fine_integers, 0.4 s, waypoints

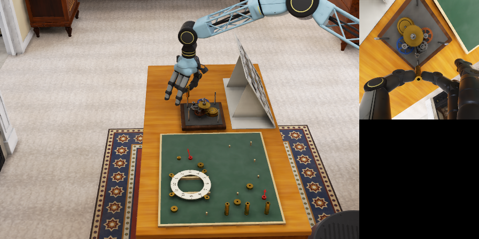R 917 -208 123, 2 2 -100, 52 85 3, 10, tips 0 -20 158, 30 95 176, 0 14 160, -30 99 175. Camera 600 1388 1205, 17 -78 -61, -98 -21 -1
91658,-20791,12349,8499,30123,408,1034,0,-1967,15769,3034,9511,17641,0,1397,15991,-3034,9902,17504

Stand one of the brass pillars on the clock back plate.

91740,-20814,9849,8497,30125,407,0,0,-1619,15612,3034,9502,17649,0,784,15748,-3034,9887,17514
